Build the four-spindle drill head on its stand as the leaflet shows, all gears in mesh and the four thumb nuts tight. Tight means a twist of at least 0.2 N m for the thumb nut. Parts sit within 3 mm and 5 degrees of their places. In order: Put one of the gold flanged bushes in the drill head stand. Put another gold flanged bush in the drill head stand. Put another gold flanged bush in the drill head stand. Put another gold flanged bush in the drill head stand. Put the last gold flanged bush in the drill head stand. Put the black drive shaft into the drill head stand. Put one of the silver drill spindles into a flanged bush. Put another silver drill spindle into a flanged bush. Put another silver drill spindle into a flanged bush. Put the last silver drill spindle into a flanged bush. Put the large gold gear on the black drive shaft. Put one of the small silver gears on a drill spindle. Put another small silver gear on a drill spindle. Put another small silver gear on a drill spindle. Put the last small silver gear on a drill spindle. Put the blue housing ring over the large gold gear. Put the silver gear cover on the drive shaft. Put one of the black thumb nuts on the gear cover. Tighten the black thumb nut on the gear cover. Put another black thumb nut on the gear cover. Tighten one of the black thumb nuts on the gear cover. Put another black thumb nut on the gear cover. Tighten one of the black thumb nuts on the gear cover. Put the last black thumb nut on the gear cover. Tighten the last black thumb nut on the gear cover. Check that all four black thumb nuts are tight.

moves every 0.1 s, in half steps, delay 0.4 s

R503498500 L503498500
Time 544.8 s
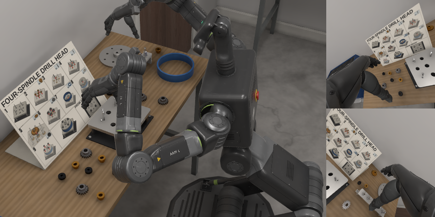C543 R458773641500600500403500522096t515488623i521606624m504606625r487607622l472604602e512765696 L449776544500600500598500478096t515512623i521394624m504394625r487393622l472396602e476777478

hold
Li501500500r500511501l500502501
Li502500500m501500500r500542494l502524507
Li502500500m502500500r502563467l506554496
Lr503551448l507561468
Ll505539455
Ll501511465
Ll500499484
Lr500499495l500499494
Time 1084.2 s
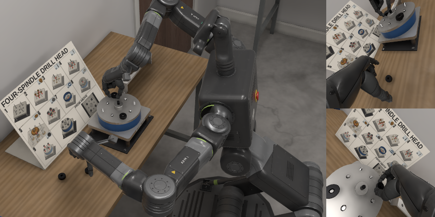C543 R449817602500600498402501522009t518530624i516562625m506545563r490543556l478542551e498757673 L430833531500600500533500406072t515512623i515394624m506456574r490460566l479461560e496786460

Rt500499500i500501500
Rt500498500i500501500
Rt500498500i500502500
Rt500498500i500502500
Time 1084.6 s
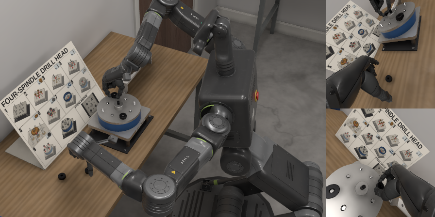C543 R449817602500600498402500521009t518530624i516563625m506545563r490543556l478542551e497760674 L430833531500600500533500406072t515512623i515394624m506456574r490460566l479461560e496786460

Rt500497500i500502500
Rt500498500
Rt499499500i500502500m500499502r500499502l500499501
Rt498499500m500498506r500498503l500498503
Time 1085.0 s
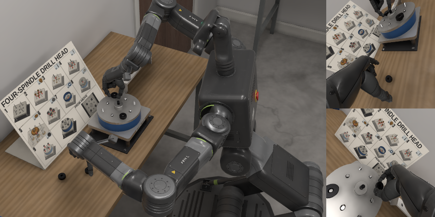C543 R450817602500600498402500522013t518527624i516566626m506545563r490543556l478542551e496763675 L430833532500600500533500406072t515512623i515394624m506456574r490460566l479461560e496786460

Ri499501499m500498507r500498507l501498506
Rt498499500m500499507r500500505l501499503
R501498502i499501500m500500506r500500503l500500502
Rm500501503r500500502l500500502
Rm500500502r500500502
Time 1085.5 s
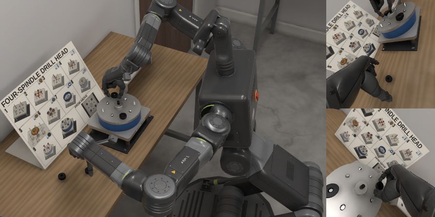C543 R450817602500600498402500522016t517525624i516569626m506544567r490542558l478541553e496763675 L430833532500600500533500406072t515512623i515394624m506456574r490460566l479461560e496786460

Rm500500501r500500502
Rr500500502l500500502
hold
Rr500499501
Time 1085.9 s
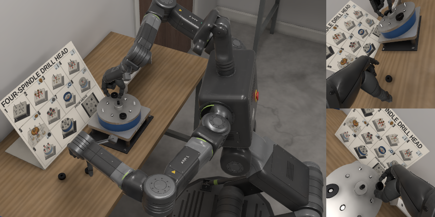C543 R449817602500600498402500521017t516525624i515570626m507543573r490541563l478540557e496763675 L430833532500600500533500406072t515512623i515394624m506456574r490460566l479461560e496786460

Rl501499501
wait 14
R503496503t499497500i500502500
R503492503t499496500i500503500
R503490503500496500500t500495500i500504500
R503490503500490500500t500498500i500502500
R504490502501480502500t500497500i500502500
R504490502501470502500i500502500
